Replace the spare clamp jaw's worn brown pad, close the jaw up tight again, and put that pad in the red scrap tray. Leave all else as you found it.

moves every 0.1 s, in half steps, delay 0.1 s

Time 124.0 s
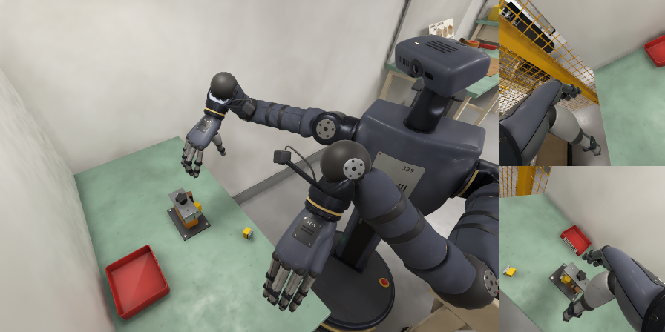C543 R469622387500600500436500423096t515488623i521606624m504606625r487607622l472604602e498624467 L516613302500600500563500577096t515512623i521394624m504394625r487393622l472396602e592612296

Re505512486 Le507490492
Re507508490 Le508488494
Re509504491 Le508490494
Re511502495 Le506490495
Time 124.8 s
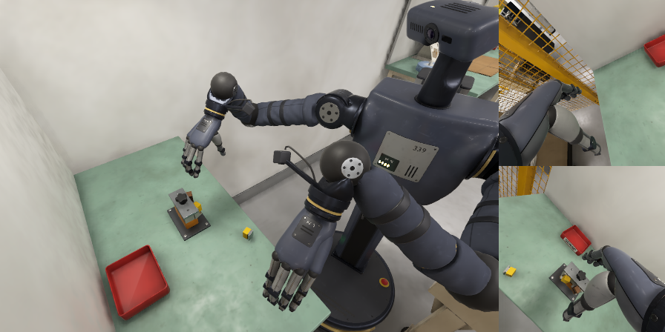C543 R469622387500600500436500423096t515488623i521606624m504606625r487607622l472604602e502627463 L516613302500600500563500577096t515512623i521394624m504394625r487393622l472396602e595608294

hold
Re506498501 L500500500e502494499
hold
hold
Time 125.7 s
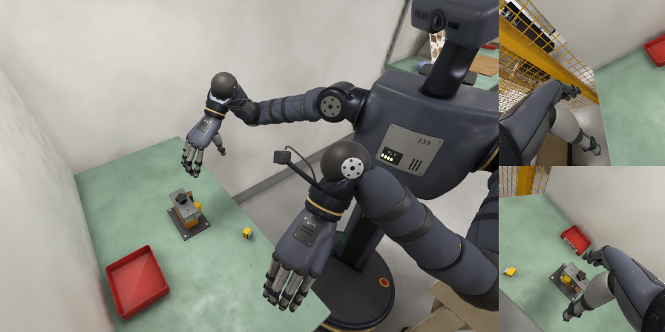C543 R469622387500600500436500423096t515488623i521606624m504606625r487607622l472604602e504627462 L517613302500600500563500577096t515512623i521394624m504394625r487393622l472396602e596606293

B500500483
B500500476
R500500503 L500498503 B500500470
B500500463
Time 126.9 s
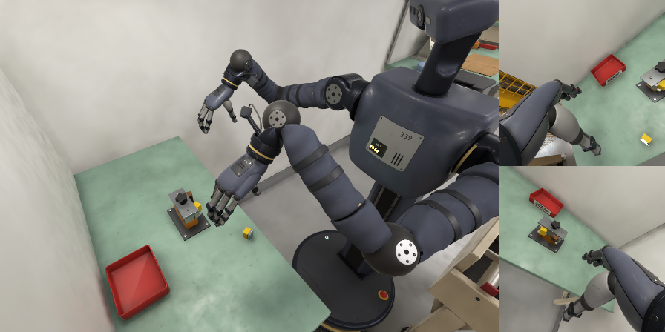C543 R474622441500600500413500450096t515488623i521606624m504606625r487607622l472604602e533627499 L489613345500600500586500551096t515512623i521394624m504394625r487393622l472396602e560606309

B500500421
B500500419
L500500500 B500500416
B500500415
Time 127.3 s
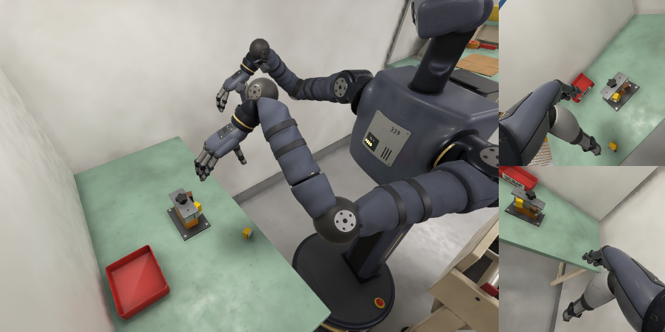C543 R488622474500600500404500471096t515488623i521606624m504606625r487607622l472604602e558627517 L480612377500600500596500529096t515512623i521394624m504394625r487393622l472396602e541606326

R503498500 B500500414
B500500414
B500500413
L502498499 B500500414
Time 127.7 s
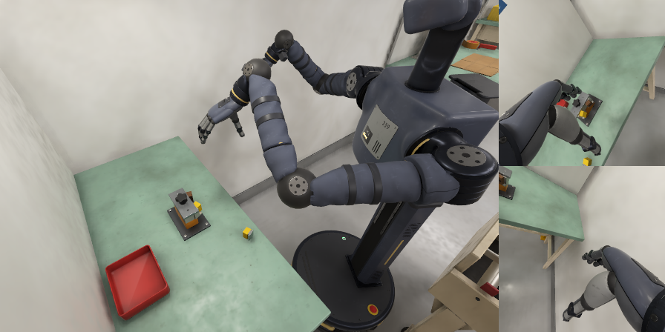C543 R511622506500600500400500496096t515488623i521606624m504606625r487607622l472604602e590627529 L479613414500600500600500504096t515512623i521394624m504394625r487393622l472396602e525606349

B500500416
B500500418
B500500420
B500500422
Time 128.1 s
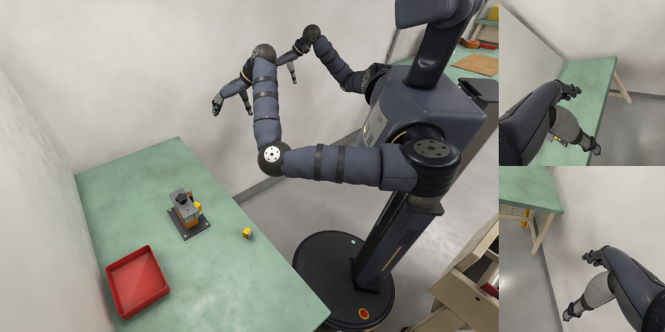C543 R537622527500600500402500518096t515488623i521606624m504606625r487607622l472604602e624627533 L486612445500600500598500482096t515512623i521394624m504394625r487393622l472396602e516606375

B500500426
R499500498 B500500430
B500500435
B500500439
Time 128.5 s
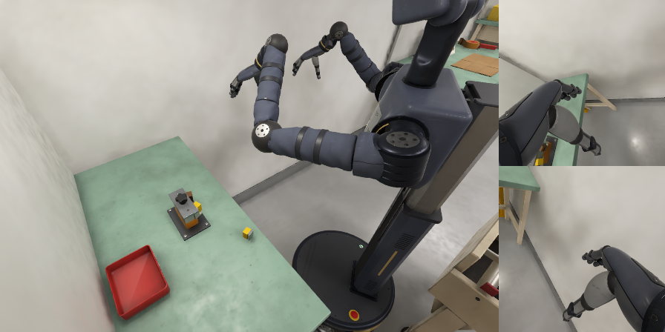C543 R572622544500600500410500543096t515488623i521606624m504606625r487607622l472604602e653627529 L502612478500600500591500458096t515512623i521394624m504394625r487393622l472396602e513606399

B500500444
L499500498 B500500450
B500500456
L498500497 B500500462
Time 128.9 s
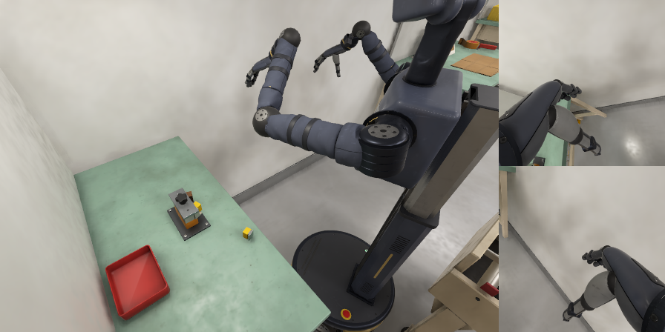C543 R597622551500600500418500557096t515488623i521606624m504606625r487607622l472604602e675627522 L516612497500600500582500443096t515512623i521394624m504394625r487393622l472396602e514606417

R496500498 B500500468
B500500475
B500500481
L499500498 B500500488
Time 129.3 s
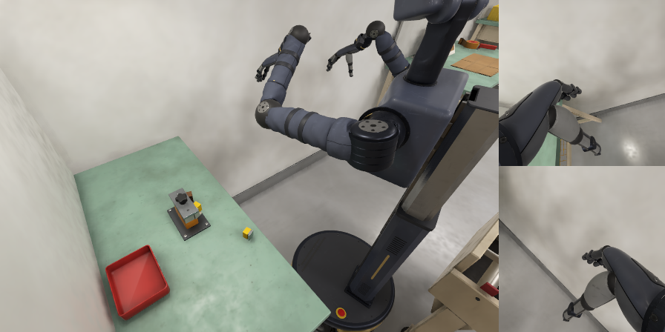C543 R612622552500600500424500565096t515488623i521606624m504606625r487607622l472604602e686627517 L526612507500600500576500435096t515512623i521394624m504394625r487393622l472396602e516606428

R497498500 L498500497
B508500499
B521500500
B537500500
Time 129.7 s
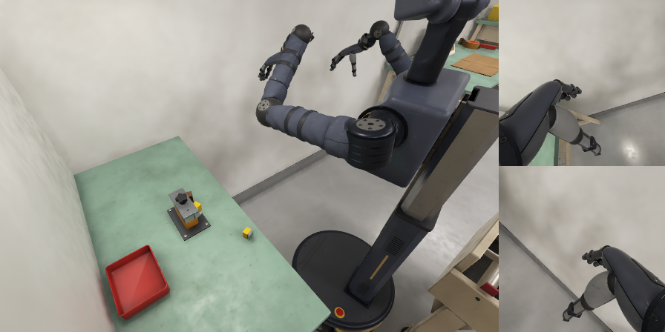C543 R615622553500600500426500567096t515488623i521606624m504606625r487607622l472604602e688626516 L528612509500600500575500434096t515512623i521394624m504394625r487393622l472396602e516606430

L490506510 B549500500
B556500500
B556500499
B551500499
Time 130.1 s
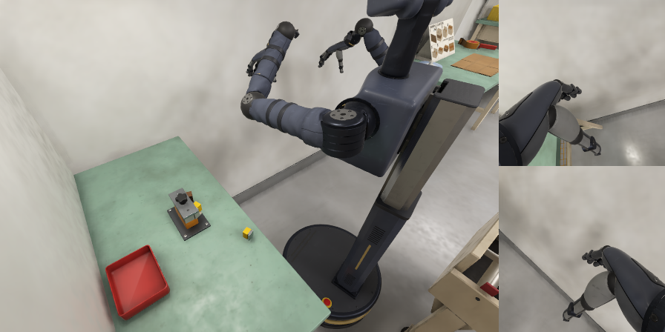C543 R600622566500600500426500567096t515488623i521606624m504606625r487607622l472604602e674626529 L513613522500600500575500434096t515512623i521394624m504394625r487393622l472396602e502606443

B541500499
B526500500
B511500500
hold
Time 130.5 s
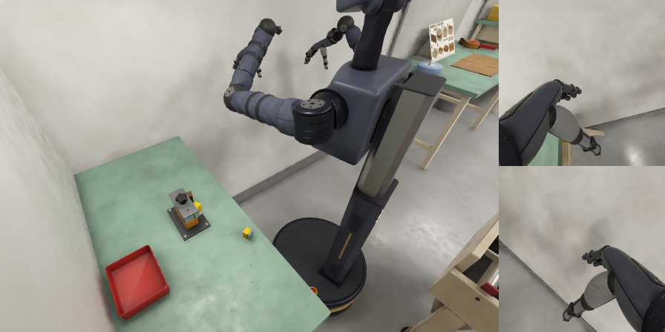C543 R587622578500600500426500567096t515488623i521606624m504606625r487607622l472604602e661626540 L501613534500600500575500433096t515512623i521394624m504394625r487393622l472396602e488606455

B501500500
B502500500
B503500500
B504500500
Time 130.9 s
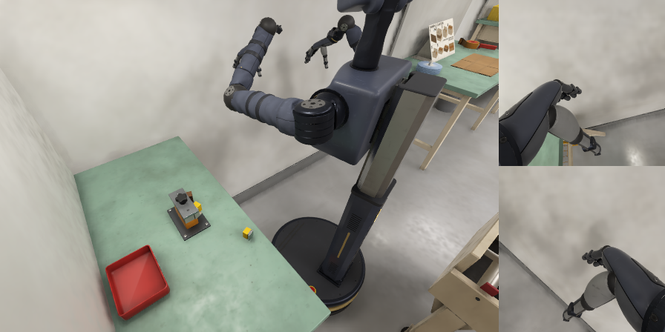C543 R587621578500600500426500567096t515488623i521606624m504606625r487607622l472604602e660626541 L501612534500600500575500433096t515512623i521394624m504394625r487393622l472396602e488606456

B506500500
B507500500
B507500500
B508500500
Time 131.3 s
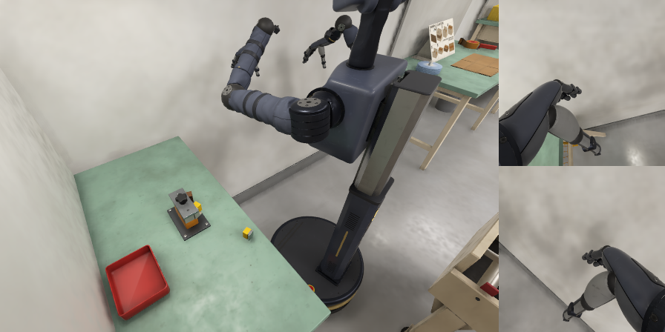C543 R585622580500600500426500567096t515488623i521606624m504606625r487607622l472604602e659626542 L498612536500600500575500433096t515512623i521394624m504394625r487393622l472396602e486606457

B509500500
B510500500
B510500500
B510500499
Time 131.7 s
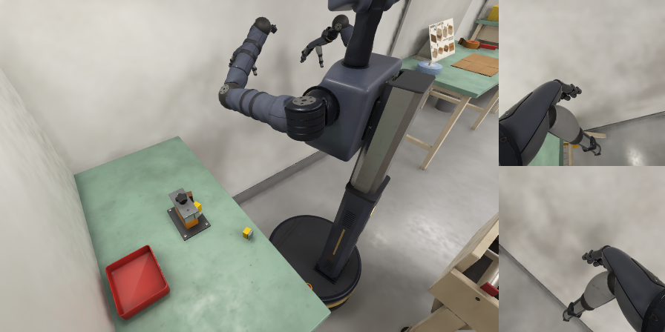C543 R582622582500600500426500567096t515488623i521606624m504606625r487607622l472604602e656626545 L496612538500600500575500433096t515512623i521394624m504394625r487393622l472396602e483606460

B510500499
B511500500
B511500500
B511500500
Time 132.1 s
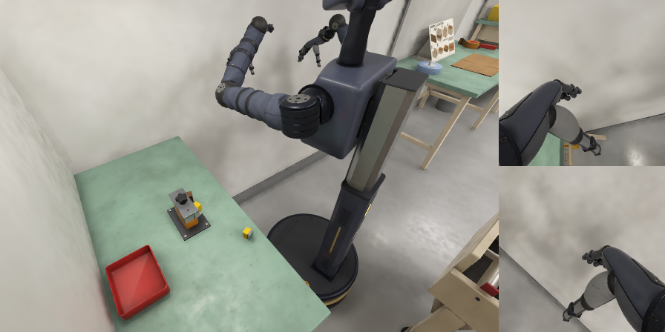C543 R579622585500600500426500567096t515488623i521606624m504606625r487607622l472604602e653626548 L493612541500600500574500433096t515512623i521394624m504394625r487393622l472396602e480606463

B511500500
B511500500
B510500500
B509500500
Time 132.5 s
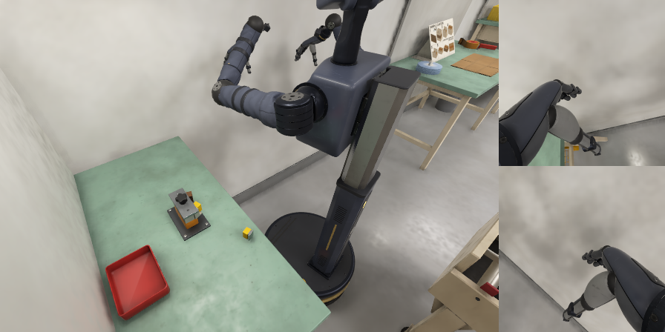C543 R575622588500600500426500567096t515488623i521606624m504606625r487607622l472604602e649626551 L489612545500600500574500433096t515512623i521394624m504394625r487393622l472396602e476606466

B509500500
B509500500
B508500500
B507500500
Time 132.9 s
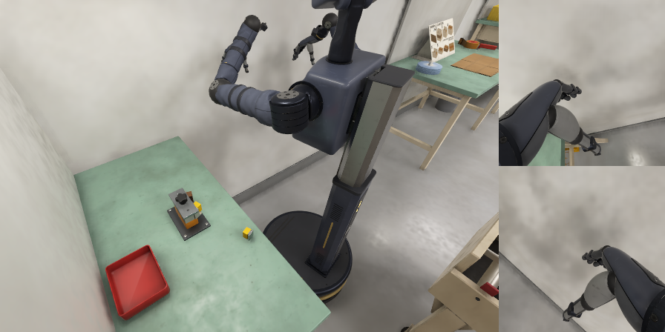C543 R573622591500600500426500567096t515488623i521606624m504606625r487607622l472604602e646626553 L486612547500600500574500433096t515512623i521394624m504394625r487393622l472396602e473606469

B507500500
B506500499
B504500499
B503500500
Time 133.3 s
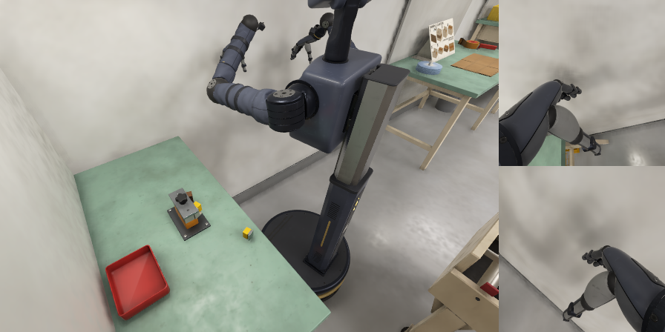C543 R570622593500600500426500567096t515488623i521606624m504606625r487607622l472604602e644626555 L484612550500600500574500433096t515512623i521394624m504394625r487393622l472396602e471606471

B503500500
hold
hold
hold
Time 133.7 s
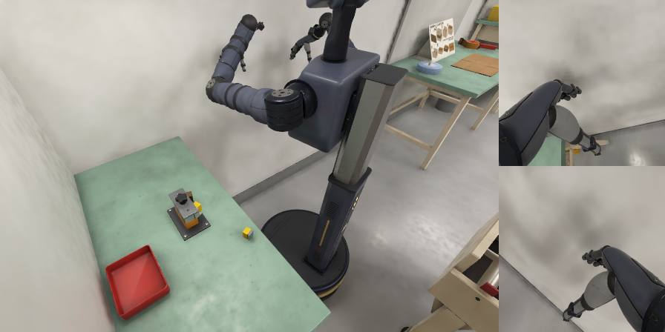C543 R570622594500600500426500567096t515488623i521606624m504606625r487607622l472604602e643626556 L483612550500600500574500433096t515512623i521394624m504394625r487393622l472396602e471606472

B502500500
B503500500
B504500500
B504500500
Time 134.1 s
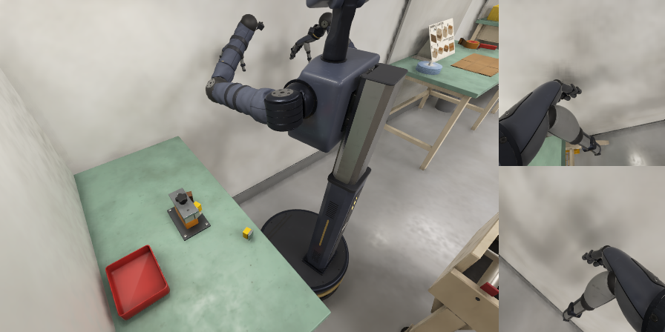C543 R569622594500600500426500567096t515488623i521606624m504606625r487607622l472604602e643626556 L483612551500600500574500433096t515512623i521394624m504394625r487393622l472396602e470606472

B505500500
B505500500
B505500500
B504500500
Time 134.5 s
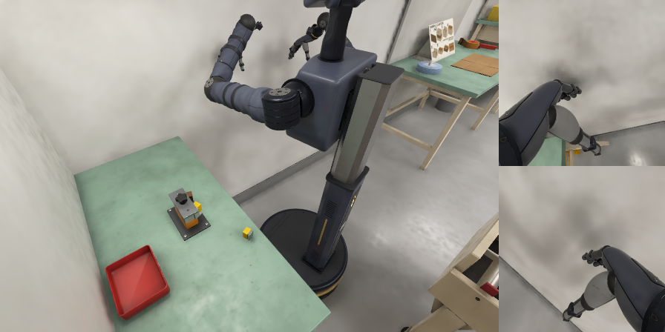C543 R568622595500600500426500567096t515488623i521606624m504606625r487607622l472604602e642626558 L481612552500600500574500433096t515512623i521394624m504394625r487393622l472396602e469606473

B504500500
B504500500
B503500500
B502500500
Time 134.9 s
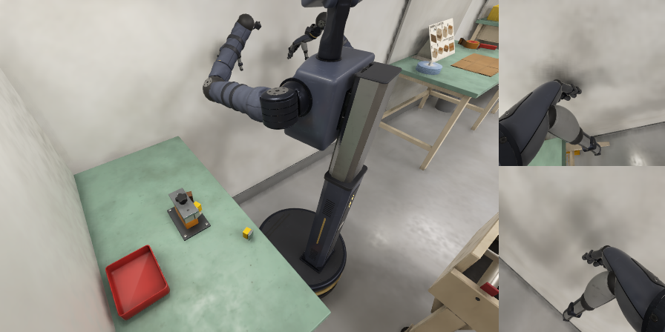C543 R566622597500600500426500567096t515488623i521606624m504606625r487607622l472604602e640626559 L480612553500600500574500433096t515512623i521394624m504394625r487393622l472396602e467606475

hold
hold
hold
hold
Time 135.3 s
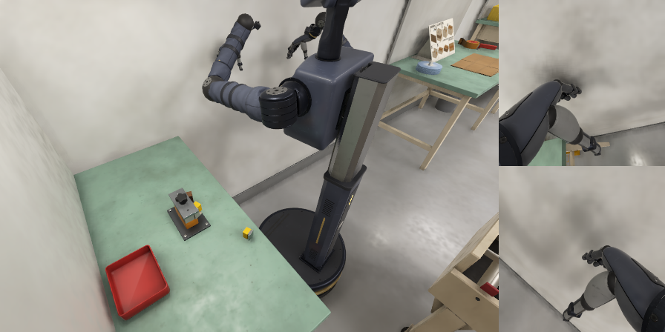C543 R566622597500600500426500567096t515488623i521606624m504606625r487607622l472604602e640626559 L479612554500600500574500433096t515512623i521394624m504394625r487393622l472396602e467606475

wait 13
R479504478 L485502466500506500500e466498468
R461506457 L470506432500512500500e434496434
R451506444 L461508417500514500500e425490414
R451506444 L461508417500516500500e431486409
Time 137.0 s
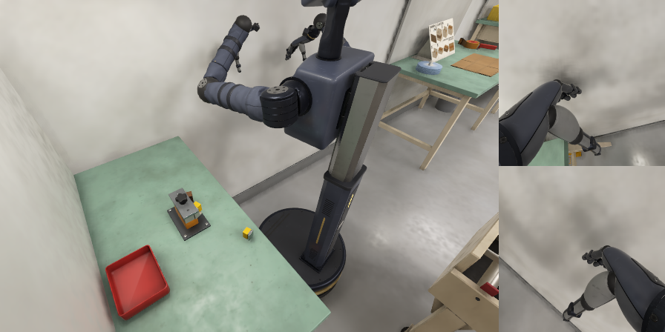C543 R562623593500600500426500567096t515488623i521606624m504606625r487607622l472604602e639625560 L477613547499600500572501430096t515512623i521394624m504394625r487393622l472396602e460605468

R454508447 L466506416499516498500e436478406
R456510450 L470508418499514498500e442474401
R456508453 L468504419499514498500e452478397
R451506454 L464504417499514498500
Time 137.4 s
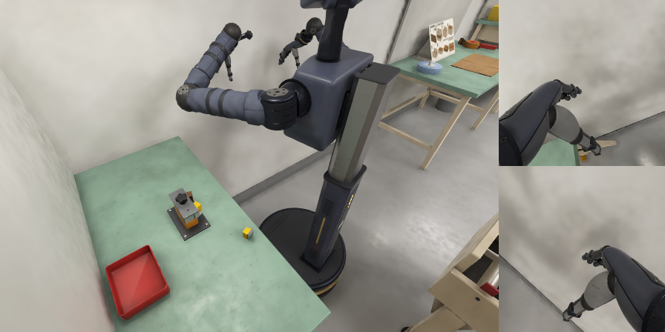C543 R552625581500600500426500567096t515488623i521606624m504606625r487607622l472604602e637622564 L469615530499600501563501423096t515512623i521394624m504394625r487393622l472396602e446602448

R451506449 L464506417499514498500
R452506448e448500523 L467506420499514498500
R452506448e451490524 L467504425500516500500
R455508449e448486523 L467504425500516500500
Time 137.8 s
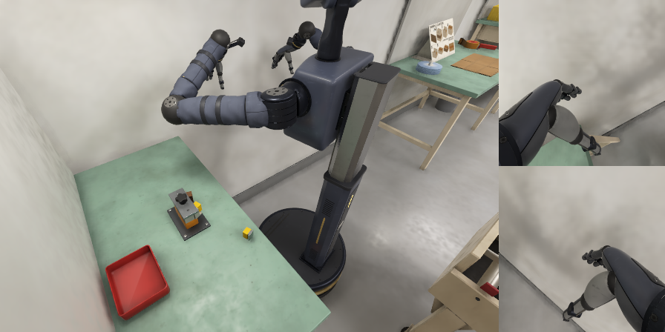C543 R542626571500600500426500567096t515488623i521606624m504606625r487607622l472604602e627621569 L462616512500600500555500416096t515512623i521394624m504394625r487393622l472396602e440602427

R455508446e443488524 L469504424500514500500
R455506446e439486522 L468506422499514498500
R455506446e434484521 L465506422499514498500e512510402
R458506449e436484517 L467506428500514500500
